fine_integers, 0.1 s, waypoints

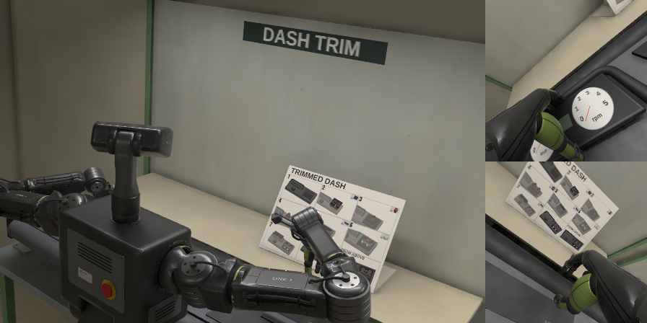R 439 -288 110, 0 0 -100, 100 0 0, 46, tips 15 16 124, 24 77 126, 7 77 125, -10 40 66, -21 39 59. L 365 404 26, 0 1 -100, -100 0 0, 96, tips 15 11 123, 21 -100 125, 4 -101 125, -12 -100 121, -28 -95 107. Base. Camera -781 -904 887, 76 56 -33, 61 -79 8
43893,-28820,10953,22213,22190,-22,4612,1501,1621,12430,2418,7734,12561,688,7731,12522,-979,3977,6550,-2109,3866,5915,36538,40379,2591,-22165,22187,132,9600,1476,1065,12345,2097,-10025,12473,421,-10050,12544,-1247,-10043,12136,-2778,-9471,10717,0,0,0

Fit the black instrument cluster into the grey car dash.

43812,-28837,10984,22226,22204,5,4690,1505,1630,12431,2414,7729,12563,682,7762,12519,-986,3985,6515,-2120,3880,5873,36264,40378,2608,-22181,22201,-14,9600,1477,1401,12133,2100,-10277,12459,416,-10394,12535,-1254,-10377,12129,-2778,-9771,10617,-18,1,1
